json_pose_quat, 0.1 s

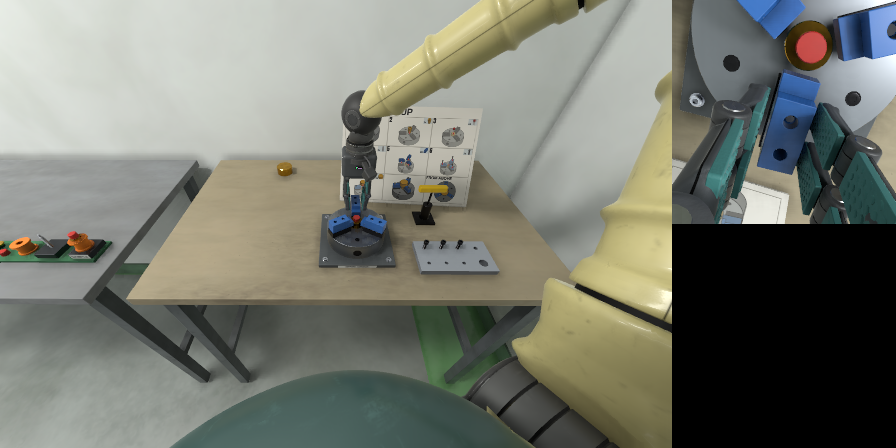R 607 -271 104, 0 0 -100, 36 93 0, 32. Base. Head -21 44. Camera 127 -30 523, 67 -26 -69, -36 -93 0
{"arm": {"position": [0.607, -0.271, 0.104], "rotation": [0.000, -0.186, -0.983, 0.001], "gripper": 0.032}, "base": [0.000, 0.000, 0.000], "head": [-0.364, 0.764]}

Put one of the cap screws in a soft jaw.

{"arm": {"position": [0.607, -0.271, 0.122]}, "head": [-0.361, 0.765]}
